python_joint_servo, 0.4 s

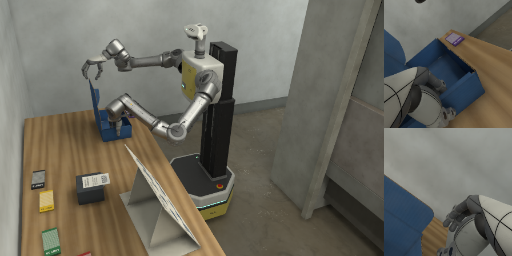R joints 68 42 -39 117 36 -102 64, 693 -136 291, 27 0 -96, 96 -1 27, 40, tips 14 23 134, 25 79 135, 7 79 135, -11 79 131. L joints 49 40 -32 102 87 -88 -38, 618 140 40, 1 6 -100, 8 100 6, 3, tips 18 -43 132, 25 -63 134, 6 -63 133, -11 -62 130. Torso joints 602. Base. Camera 916 1728 1009, -38 -78 -50, -91 41 5
right.servo_j([1.183, 0.738, -0.683, 2.037, 0.635, -1.776, 1.113])
right.gripper.move(0.040)
right.move_thumb(0.014, 0.023, 0.134)
right.move_index(0.025, 0.079, 0.135)
right.move_middle(0.007, 0.079, 0.135)
right.move_ring(-0.011, 0.079, 0.131)
left.servo_j([0.847, 0.702, -0.563, 1.774, 1.510, -1.541, -0.666])
left.gripper.move(0.003)
left.move_thumb(0.018, -0.043, 0.132)
left.move_index(0.025, -0.063, 0.134)
left.move_middle(0.006, -0.063, 0.133)
left.move_ring(-0.011, -0.062, 0.130)
torso.move(0.602)
base.move(0.000, 0.000, 0.000)

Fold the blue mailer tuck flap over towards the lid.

right.servo_j([1.285, 0.601, -0.764, 1.914, 0.622, -1.808, 1.165])
right.move_index(0.024, 0.079, 0.136)
left.servo_j([0.839, 0.698, -0.571, 1.767, 1.504, -1.538, -0.673])
left.gripper.move(0.000)
left.move_thumb(0.021, -0.072, 0.118)
left.move_index(0.022, -0.047, 0.128)
left.move_middle(0.006, -0.057, 0.131)
left.move_ring(-0.011, -0.060, 0.130)
